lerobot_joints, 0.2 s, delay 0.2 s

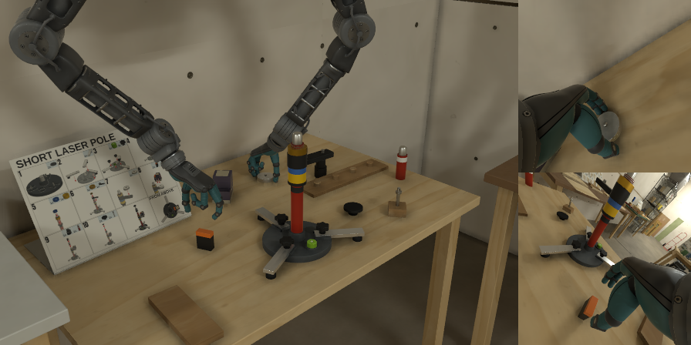R joints -40 33 -51 92 -78 -28 92, 23 -126 112, 0 0 -100, 88 47 0, 66, tips 15 6 124, 24 88 125, 6 87 125, -10 41 66. L joints 6 29 -124 62 63 -19 -109, -187 259 15, 0 0 -100, 98 19 0, 68, tips 15 -6 125, 24 -88 126, 6 -89 125, -10 -40 66. Torso joints 636. Base. Camera 1100 -794 805, -71 56 -42, 63 77 -2
{"right_j1.pos": -39.6, "right_j2.pos": 33.4, "right_j3.pos": -50.9, "right_j4.pos": 91.7, "right_j5.pos": -77.7, "right_j6.pos": -28.3, "right_j7.pos": 92.0, "right_grip.pos": 69, "right_thumb_x.pos": 14.7, "right_thumb_y.pos": 6.1, "right_thumb_z.pos": 124.4, "right_index_x.pos": 23.6, "right_index_y.pos": 87.6, "right_index_z.pos": 125.3, "right_middle_x.pos": 6.0, "right_middle_y.pos": 87.4, "right_middle_z.pos": 125.2, "right_ring_x.pos": -9.9, "right_ring_y.pos": 40.7, "right_ring_z.pos": 65.8, "left_j1.pos": 6.0, "left_j2.pos": 29.2, "left_j3.pos": -124.3, "left_j4.pos": 61.9, "left_j5.pos": 62.8, "left_j6.pos": -19.5, "left_j7.pos": -108.8, "left_grip.pos": 71, "left_thumb_x.pos": 15.0, "left_thumb_y.pos": -5.8, "left_thumb_z.pos": 124.7, "left_index_x.pos": 23.8, "left_index_y.pos": -88.4, "left_index_z.pos": 125.5, "left_middle_x.pos": 6.3, "left_middle_y.pos": -88.6, "left_middle_z.pos": 125.4, "left_ring_x.pos": -9.8, "left_ring_y.pos": -40.2, "left_ring_z.pos": 66.1, "t1.pos": 635.7, "forward.pos": 0.0, "left.pos": 0.0, "turn_left.pos": 0.0}

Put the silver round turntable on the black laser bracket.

{"right_j1.pos": -39.6, "right_j2.pos": 33.4, "right_j3.pos": -50.9, "right_j4.pos": 91.7, "right_j5.pos": -77.7, "right_j6.pos": -28.3, "right_j7.pos": 92.0, "right_grip.pos": 69, "right_thumb_x.pos": 14.7, "right_thumb_y.pos": 5.5, "right_thumb_z.pos": 124.4, "right_index_x.pos": 23.6, "right_index_y.pos": 88.1, "right_index_z.pos": 125.2, "right_middle_x.pos": 5.9, "right_middle_y.pos": 87.5, "right_middle_z.pos": 125.2, "right_ring_x.pos": -9.9, "right_ring_y.pos": 40.7, "right_ring_z.pos": 65.9, "left_j1.pos": 5.7, "left_j2.pos": 29.3, "left_j3.pos": -123.7, "left_j4.pos": 62.1, "left_j5.pos": 60.3, "left_j6.pos": -20.1, "left_j7.pos": -106.4, "left_grip.pos": 65, "left_thumb_x.pos": 15.0, "left_thumb_y.pos": -9.3, "left_thumb_z.pos": 124.7, "left_index_x.pos": 23.8, "left_index_y.pos": -84.4, "left_index_z.pos": 125.5, "left_middle_x.pos": 6.3, "left_middle_y.pos": -83.9, "left_middle_z.pos": 125.3, "left_ring_x.pos": -9.8, "left_ring_y.pos": -40.2, "left_ring_z.pos": 66.3, "t1.pos": 635.7, "forward.pos": 0.2, "left.pos": -0.1, "turn_left.pos": 0.0}
